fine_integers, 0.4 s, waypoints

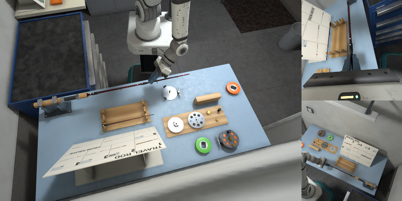R 415 23 103, 41 -57 -71, -91 -23 -34, 6. Base. Camera 870 23 866, -41 0 -91, -1 100 1
41546,2301,10321,20611,-18296,11042,564,0,0,0

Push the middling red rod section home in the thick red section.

41893,1189,10329,20598,-18312,11060,0,11,1,0
